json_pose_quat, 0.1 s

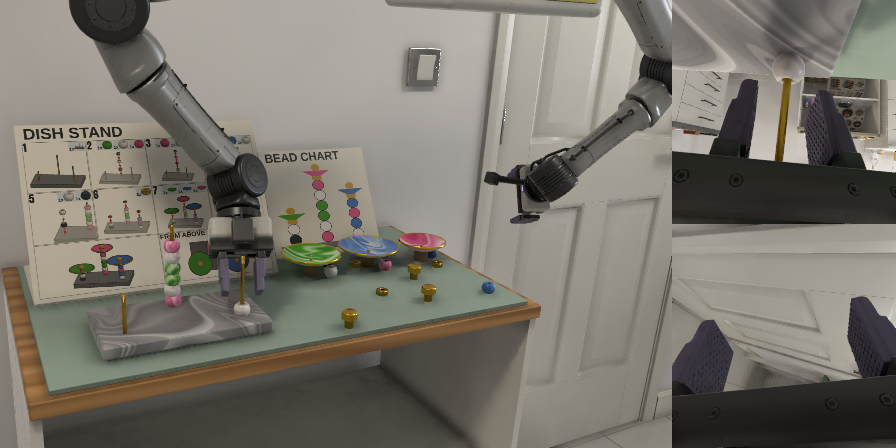R 249 -344 925, 83 -30 -47, 44 -16 88, 94. L 32 395 897, -56 15 -82, -25 -97 0, 40. Base. Camera -898 745 1304, 84 -46 -29, -46 -88 5
{"right": {"position": [0.249, -0.344, 0.925], "rotation": [0.421, 0.701, 0.493, 0.297], "gripper": 0.094}, "left": {"position": [0.032, 0.395, 0.897], "rotation": [0.039, -0.946, 0.121, 0.299], "gripper": 0.040}, "base": [0.000, 0.000, 0.000]}

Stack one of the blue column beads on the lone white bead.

{"left": {"position": [0.032, 0.397, 0.944]}}
